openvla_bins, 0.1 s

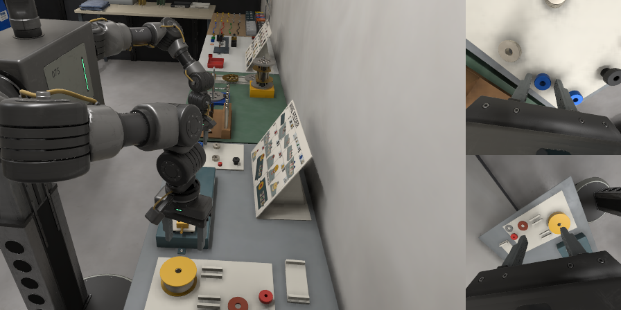R -106 187 793, -4 84 54, -95 -21 25, 66. L -148 -52 1596, -5 84 55, -86 24 -45, 45. Camera 1705, 4 -84 -54

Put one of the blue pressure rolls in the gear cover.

128 128 128 128 128 128 154 128 128 128 128 128 128 96
